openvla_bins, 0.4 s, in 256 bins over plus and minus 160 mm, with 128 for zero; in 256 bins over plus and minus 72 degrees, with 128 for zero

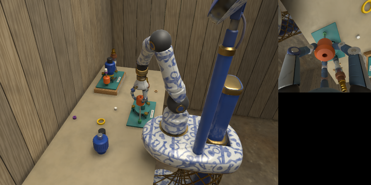R 9 39 1351, -3 82 57, -44 -53 73, 48, tips 0 -31 146, 28 16 146, -29 17 146. Base. Camera 1042, 3 -82 -57

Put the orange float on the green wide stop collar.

128 134 132 128 128 128 61 128 128 128 128 128 128 128 128 128 128 128 128
